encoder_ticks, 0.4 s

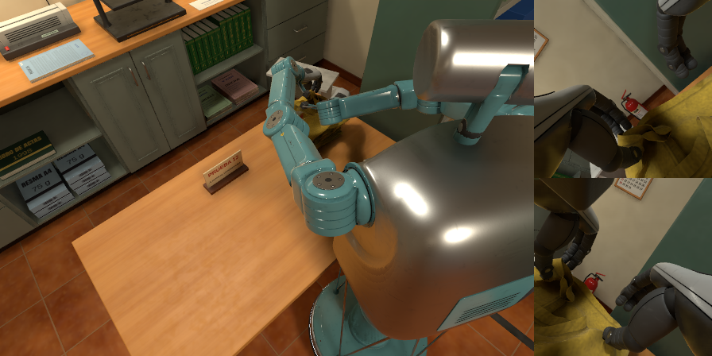R joints 83 -4 -98 72 25 -110 131, 585 -26 110, 40 -15 -90, 54 -76 37, 35, tips 16 22 124, 21 71 125, 4 73 124. L joints 78 2 -52 31 82 -51 -52, 697 20 108, 16 -15 -97, -48 85 -21, 25, tips 15 -25 124, 21 -66 125, 4 -63 125. Torso joints 285. Base. Camera -209 411 880, 59 -13 -80, -27 -96 -5
2995,1999,934,2872,2334,800,3536,35,16,22,124,21,71,125,4,73,124,2938,2073,1454,2399,2982,1468,1462,25,15,-25,124,21,-66,125,4,-63,125,285,0,0,2048

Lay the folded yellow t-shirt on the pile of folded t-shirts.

2976,1995,924,2850,2259,773,3506,67,16,5,125,21,88,126,4,89,125,2900,2076,1508,2414,3033,1519,1385,24,15,-25,124,21,-66,125,4,-62,125,285,0,0,2048
